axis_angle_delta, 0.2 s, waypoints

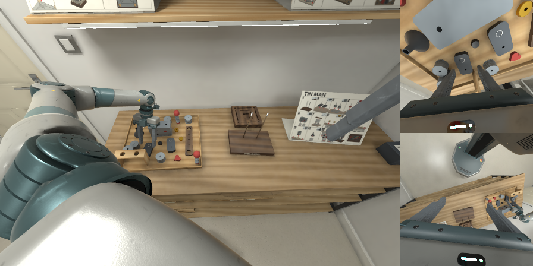R 410 -104 1360, -4 19 -98, -26 95 19, 128. L 352 586 860, -39 -14 -91, 35 -94 0, 68. Base. Head 36 51. Camera 116 48 1583, 51 37 -78, 59 -81 0

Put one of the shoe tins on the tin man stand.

right position: 0.0 0.0 0.0
left position: -1.1 0.4 -1.2; rotation: 0.02 -0.12 0.99 6.7
base: 0.0 0.0 0.0
